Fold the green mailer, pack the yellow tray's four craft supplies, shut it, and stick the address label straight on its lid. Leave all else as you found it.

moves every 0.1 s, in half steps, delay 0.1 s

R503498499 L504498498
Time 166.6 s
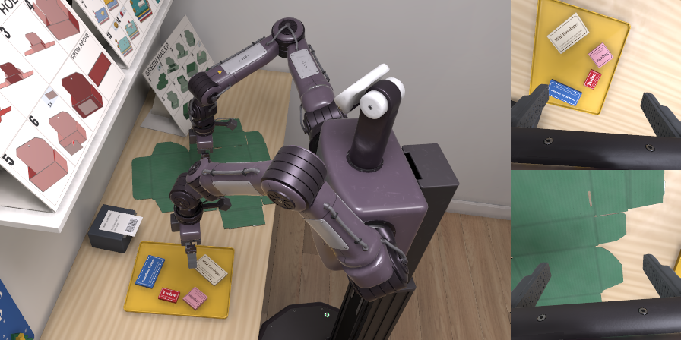C546 R474794534500600500514500401110e535700568 L473775438500600500514500401110e527661396

R504494498 L502494497
R504480498e497480498 L501482498e495488504
R504464498e497462498 L503466499e495470504
R503452499e497454498 L504454498e498460503
R506448499e498454499 L504450498e502458501
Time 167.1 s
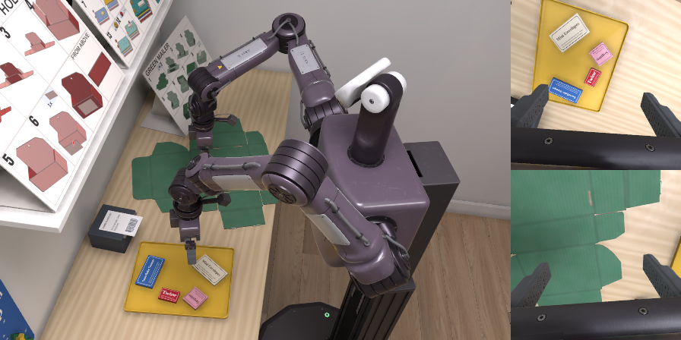C546 R474789534500600500514500401110e536697568 L473770438500600500514500401110e527657396

R504450498e497456498 L502450497e499460502
R503456499e495456497 L501454498e498462503
R503462499e495456497 L501460498e495464504
R501460498e495456497 L503462499e495464504
R503458499e495456497 L504460498e496464502
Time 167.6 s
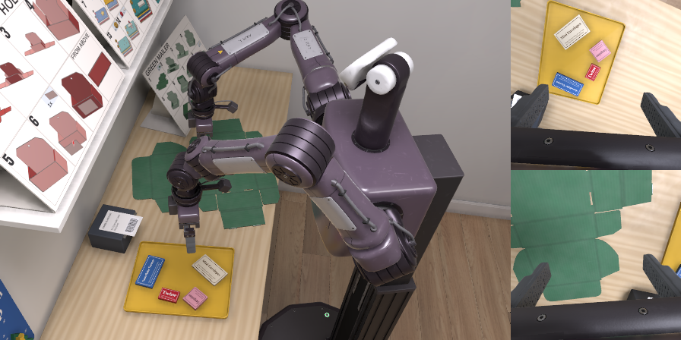C546 R475777534500600500514500401110e536685568 L473758438500600500514500401110e528645396

R504462498e495458497 L504464498e495466504
R504476498e492464497 L504478498e489474505
hold
hold
L501498498
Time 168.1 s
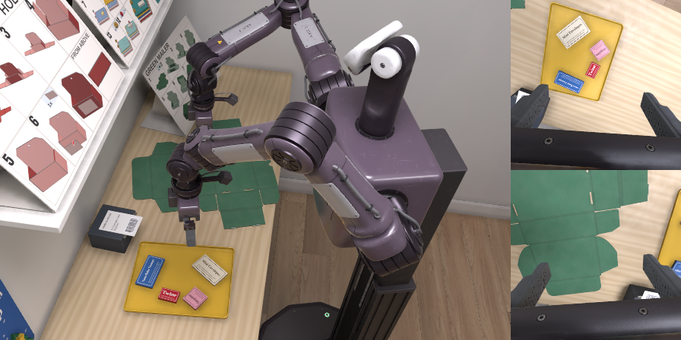C546 R474771534500600500514500401110e535677568 L473752438500600500514500401110e527637396

hold
hold
R512524476499496516487e518518510 L505508496500500500488
R518550457497492529474e540556523 L506520495500500500476
R520554450496490531500e538552519 L508522496
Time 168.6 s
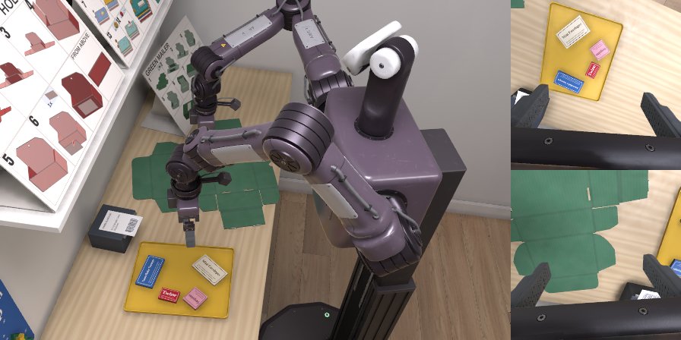C546 R476776530490599499516500401110e540683571 L473754438501600500514500401110e526638397

R518550457498490528500e524508507 L507518497
R519550459498492528462e510490500 L505518496502500501469
R521558449497492529500e508504503 L503520492
R523564438496490531477 L503520492500500500486
R528566432496492527500 L506524495
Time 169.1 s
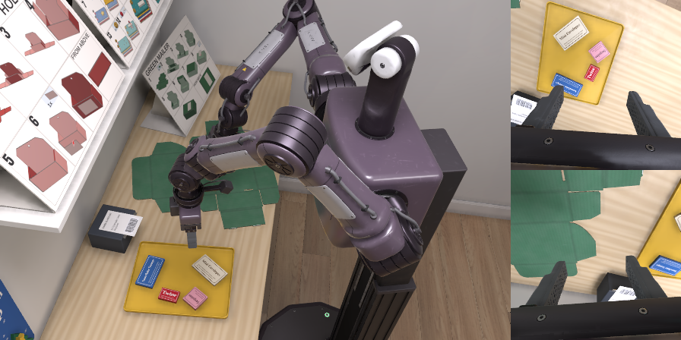C546 R481793516464593494525503403056e544686572 L474760437500600500514500401063e523640397

R531566427496496519487 L508522496500500500488e483516496
R534564419498498510500 L508522496
R535562417501502503489 L506524495500500500489
R538558417501506496500 L506526492
R538554417499508487491 L506526492502500501488e482520495
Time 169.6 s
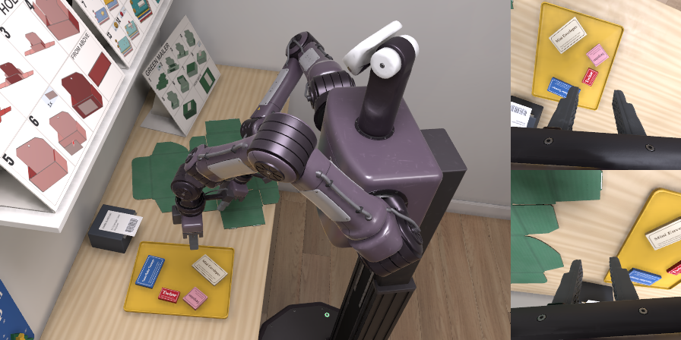C546 R488809497457590492525504403031e549713572 L475766436501600500513500401040e520643396

R540550414500510478500 L506524492e482520495
R542544415502512472493 L505522493500500500488e486518500
R539536423503512471500 L503524495e484520501
R536528435502512472500 L505522496e482520497
R523514460501508481500 L507512497e490512498
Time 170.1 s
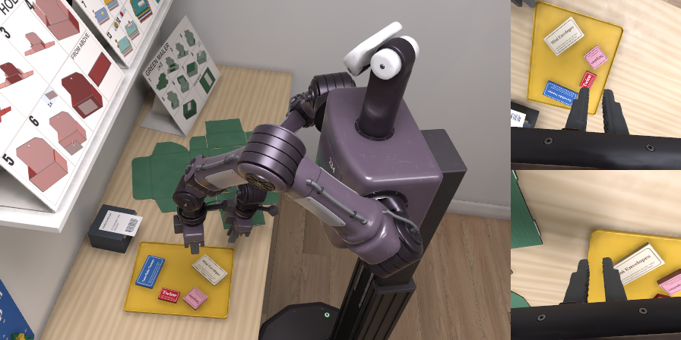C546 R498821475477597497516500401015e554750550 L476773435501600500513500401016e516648395

R509504487 Le496506499
hold
hold
hold
hold
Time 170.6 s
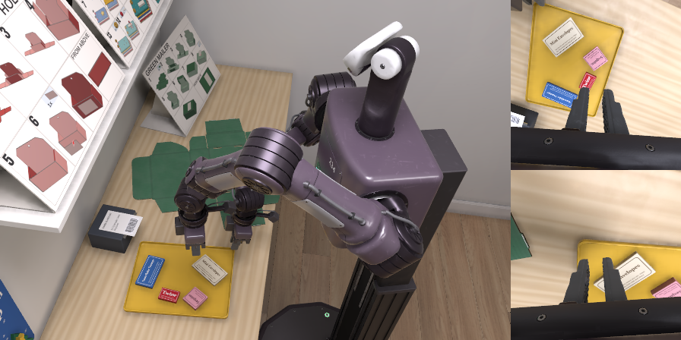C546 R500822473483598497513500401015e556759538 L476774435501600500513500401016e515649395

R502498497
R505498496 L503498495
L503498495
hold
hold
